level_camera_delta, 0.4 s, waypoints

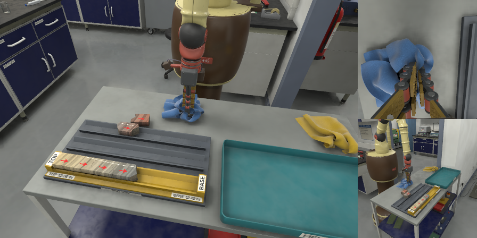R 48 524 651, 0 100 0, -17 0 -99, 2. Base. Camera 583, 2 67 74, 100 -3 0

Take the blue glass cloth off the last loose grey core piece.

R527503459500500500498 B500500500
